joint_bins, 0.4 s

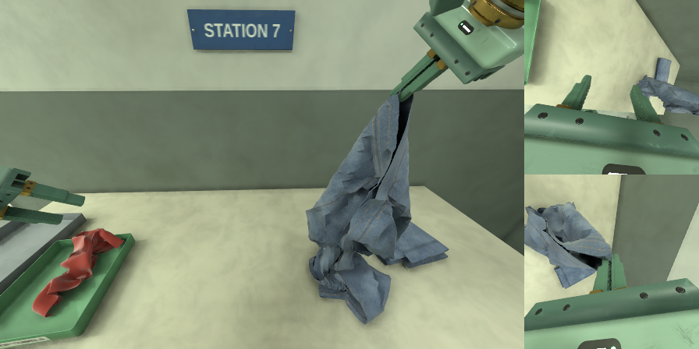R joints 142 56 -91 102 -115 109 -98, 475 -272 1400, 62 11 -78, 71 33 62, 2. L joints 54 94 -35 111 -86 78 9, 433 392 1187, 45 -46 -76, 10 -82 56, 65. Torso joints 379. Base. Head -3 31. Camera 142 -5 1439, 85 -4 -52, -5 -100 0

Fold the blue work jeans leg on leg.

105 129 135 158 127 108 172 11 128 128 128 128 128 128 128 151 128 128 128 128 128 128
